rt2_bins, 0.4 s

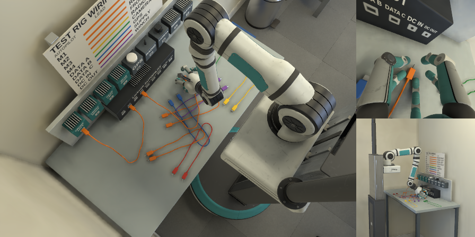R 502 -73 882, 71 -26 -66, -52 -82 -23, 48, tips 0 -32 146, 31 -10 147, 19 26 147, -18 25 146, -30 -10 147. Base. Camera 192 420 2126, 16 -24 -96, -79 -61 2

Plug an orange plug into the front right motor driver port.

0 128 128 124 128 128 128 219 128 135 126 118 131 124 122 120 124 134 121 124 137 132 124 128 128 128
